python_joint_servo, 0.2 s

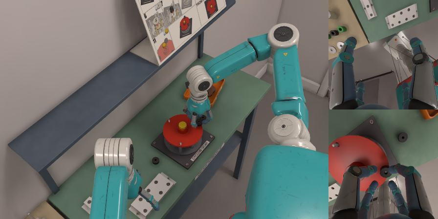R joints 65 104 -72 126 -82 74 46, 330 -435 115, 0 0 -100, -99 15 0, 36, tips 0 -25 123, 24 0 122, 0 24 123, -25 0 123. L joints 115 32 -74 81 -63 97 -15, 418 17 323, 0 0 -100, 0 -100 0, 126, tips 0 73 123, 73 0 123, 0 -73 123, -73 0 123. Torso joints 457. Camera 197 328 1100, 21 -61 -77, -96 -27 -5
right.servo_j([1.141, 1.811, -1.260, 2.192, -1.431, 1.288, 0.795])
right.gripper.move(0.036)
right.move_thumb(0.000, -0.025, 0.123)
right.move_index(0.024, 0.000, 0.122)
right.move_middle(0.000, 0.024, 0.123)
right.move_ring(-0.025, 0.000, 0.123)
left.servo_j([2.016, 0.566, -1.299, 1.414, -1.108, 1.700, -0.255])
left.gripper.move(0.126)
left.move_thumb(0.000, 0.073, 0.123)
left.move_index(0.073, 0.000, 0.123)
left.move_middle(0.000, -0.073, 0.123)
left.move_ring(-0.073, 0.000, 0.123)
torso.move(0.457)

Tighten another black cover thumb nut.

right.servo_j([1.198, 1.716, -1.205, 2.155, -1.405, 1.386, 0.587])
right.gripper.move(0.039)
right.move_thumb(0.000, -0.026, 0.123)
right.move_index(0.028, 0.000, 0.122)
right.move_middle(0.000, 0.027, 0.123)
right.move_ring(-0.027, 0.000, 0.123)
left.servo_j([2.015, 0.565, -1.300, 1.411, -1.108, 1.701, -0.258])
